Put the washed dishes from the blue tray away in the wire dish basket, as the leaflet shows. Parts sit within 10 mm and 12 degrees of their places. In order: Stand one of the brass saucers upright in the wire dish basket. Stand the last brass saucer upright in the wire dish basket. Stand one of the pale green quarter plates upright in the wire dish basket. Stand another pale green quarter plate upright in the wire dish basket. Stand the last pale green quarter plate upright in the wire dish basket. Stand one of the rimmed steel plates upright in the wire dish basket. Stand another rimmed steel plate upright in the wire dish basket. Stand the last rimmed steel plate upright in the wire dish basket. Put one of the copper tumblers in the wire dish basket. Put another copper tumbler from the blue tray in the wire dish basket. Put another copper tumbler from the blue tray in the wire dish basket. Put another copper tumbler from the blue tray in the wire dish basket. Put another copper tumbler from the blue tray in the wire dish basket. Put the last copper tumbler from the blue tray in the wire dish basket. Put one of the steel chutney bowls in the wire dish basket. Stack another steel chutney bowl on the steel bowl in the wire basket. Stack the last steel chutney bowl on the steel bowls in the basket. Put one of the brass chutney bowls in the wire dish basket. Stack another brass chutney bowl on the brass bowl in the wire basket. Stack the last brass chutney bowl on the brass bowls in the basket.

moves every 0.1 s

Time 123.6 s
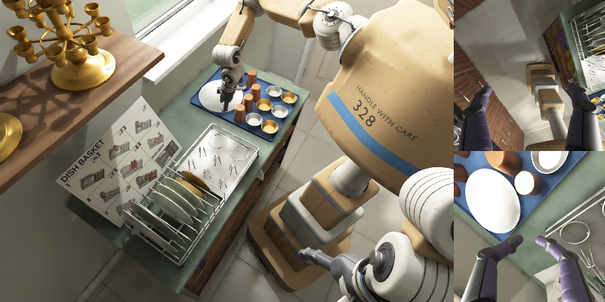C558 R495714450484595527513529405020t500481646i500518647e522610468 L545628261500600500445500584126t500575646i500426647e600557263

R511523541512494499500
R509526532510495499500
R508528525508496499500e492514489
R506527518506496499500e492515488
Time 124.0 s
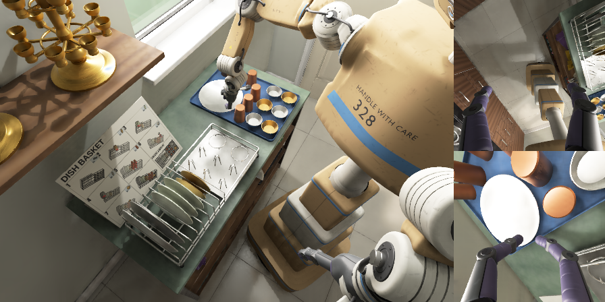C558 R498726464483591539520541411020t500481646i500518647e521615466 L544628261500600500445500584126t500575646i500426647e600557263

R503520511504497500500
R504514506
R503506502
hold
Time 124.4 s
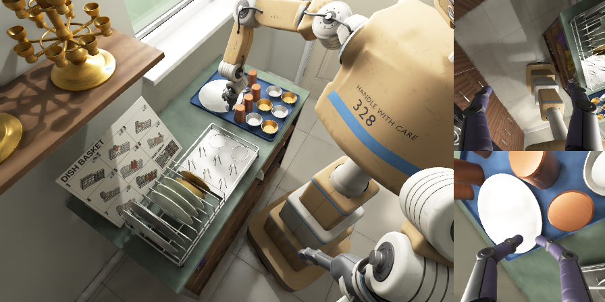C558 R499732466483590541522544413020t500481646i500518647e520619463 L544628261500600500445500584126t500575646i500426647e600557263

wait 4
R501498499
hold
R501499499
hold
hold
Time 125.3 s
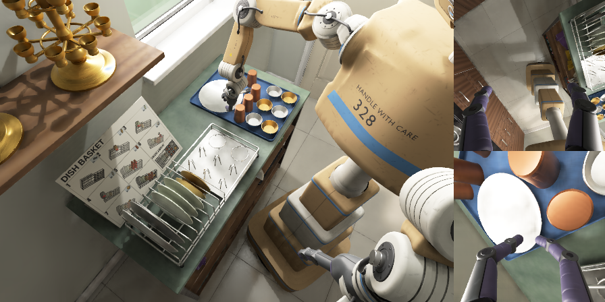C558 R499732466483590540522543413020t500481646i500518647e520619463 L545628261500600500445500584126t500575646i500426647e600557263

R501506500
R501515500
R502519500501500500500
R502519500
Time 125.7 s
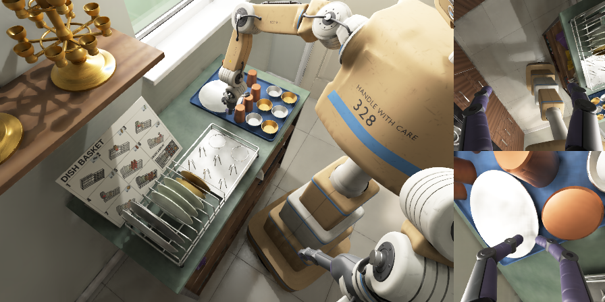C558 R499739466483590541522544413020t500481646i500518647e519623460 L544628261500600500445500584126t500575646i500426647e600557263

R502516500500500501500
R501512500
R501509501
R501508501t500501500i500499500
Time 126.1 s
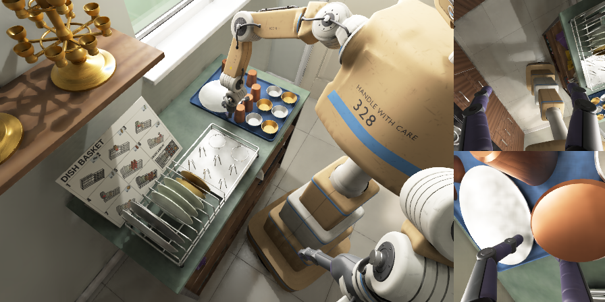C558 R499745466482590541522544413020t500481646i500518647e518628457 L545628261500600500445500584126t500575646i500426647e600557263

R502507501t500506498i500491497
R501505501t500503500i500497500
R501502500t500507497i500490496
Rt500512495i500483493
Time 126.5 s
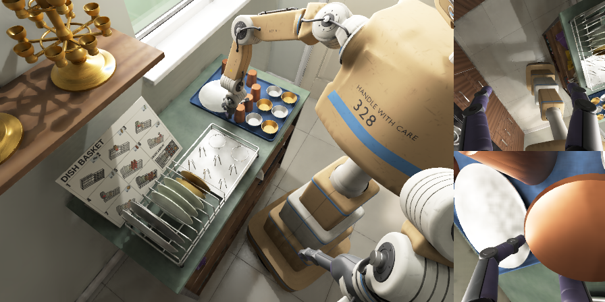C558 R499747466482590541522544413005t500488644i500510644e518631455 L545628261500600500445500584126t500575646i500426647e600557263

Rt500503501i500504502
Rt500496502i500505502
Rt500505498i500489495
Rt500518490i500473484
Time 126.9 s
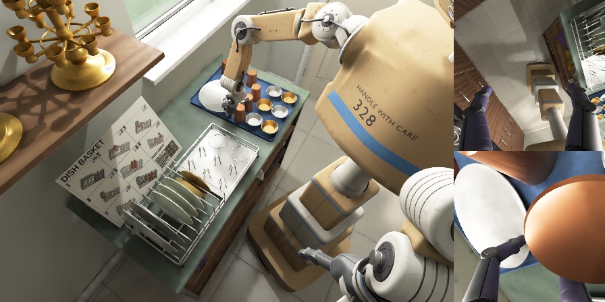C558 R499747467482590541522544413002t500490644i500508644e518631455 L545628261500600500445500584126t500575646i500426647e600557263

Rt500525484i500464475
Rt500523486i500467477
Rt500523486i500466476
Rt500522487
hold
R501497500
R501491500
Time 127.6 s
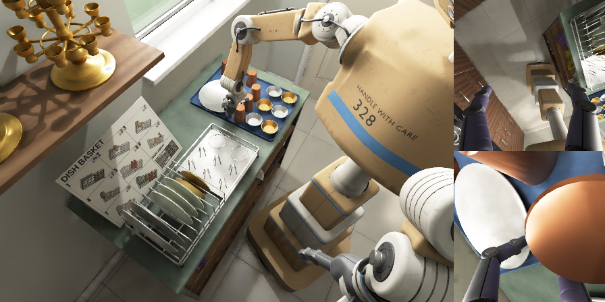C558 R499747467482589541522544413000t500492643i500507644e518631455 L544628261500600500445500584126t500575646i500426647e600557263

R501484500
R501481500
R501479500499500500500
R501476500498500499500
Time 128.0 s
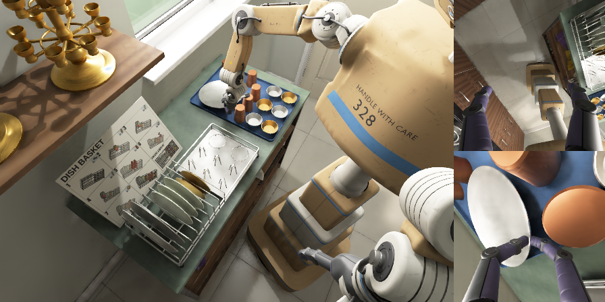C558 R498739467482590540522543413000t500492643i500506643e519625460 L544628261500600500445500584126t500575646i500426647e600557263

R501472501496500499500
R501466502494500499500
R501460503493500498500
R500458506490500497500
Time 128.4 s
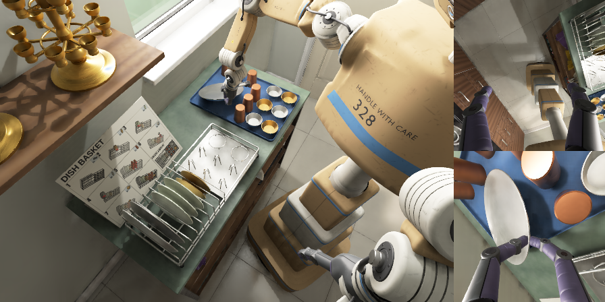C558 R498724468485594532523534409000t500491643i500505643e524612469 L544628262500600500445500584126t500575646i500426647e600557263

R499460509487500497500
R498462512485500496500t500523486i500468478
R498464515483500495500e528475517
R497469516482500495500e525483513
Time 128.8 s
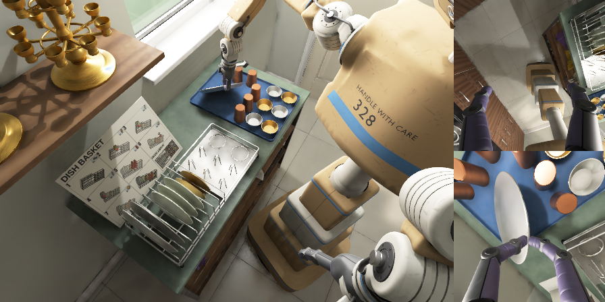C558 R497709473491599509524511404000t500491644i500504642e536598478 L545628261500600500445500584126t500575646i500426647e600557263

R497472516482500495500e516489507
R497475517482500495500
R497477517482500496500
R497473514482501497500
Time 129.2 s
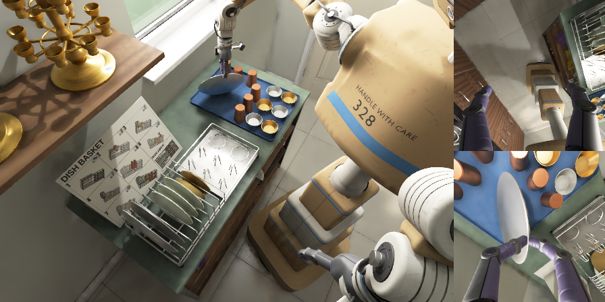C558 R496699479497598482524483404000t500491644i500504642e541594480 L544628261500600500445500584126t500575646i500426647e600557263

R498465509484503497500t500524485i500469479
R501456499488505499500
R503450489492507500500
R506447482494508501500
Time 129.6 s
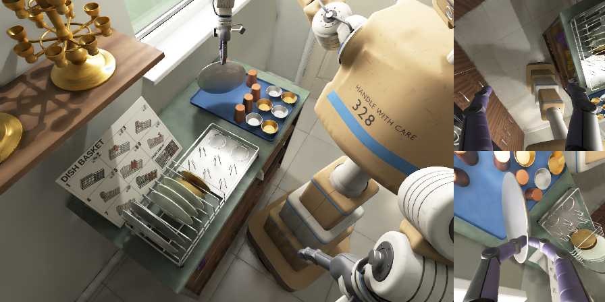C558 R495680477496594467516468407000t500491644i500504642e545589481 L544628262500600500445500584126t500575646i500426647e600557263

R508450477494508501500
R511459468494508500500
R514469459494508500500e530499507
R516478452494507501500t500525485i500470480
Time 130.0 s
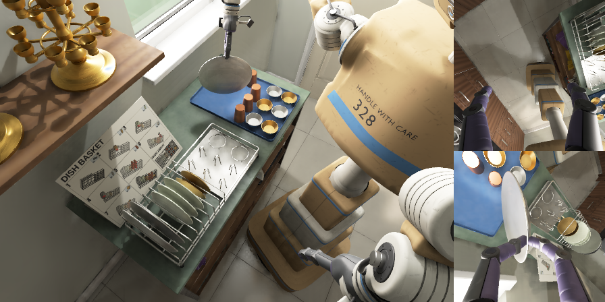C558 R499664462490591460505461408000t500491644i500504642e558583483 L545628261500600500445500584126t500575646i500426647e600557263

R517485449494506501500
R514489447494506500500
R508488446494507500500
R501487447494508501500
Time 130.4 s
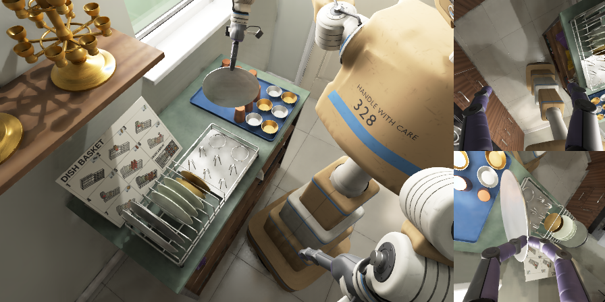C558 R504659440485588455496454411000t500491644i500504642e567587485 L545628261500600500445500584126t500575646i500426647e599557263

R495486447493509501500
R488485447492509502500
R483485449492509502500
R481484449493509501500
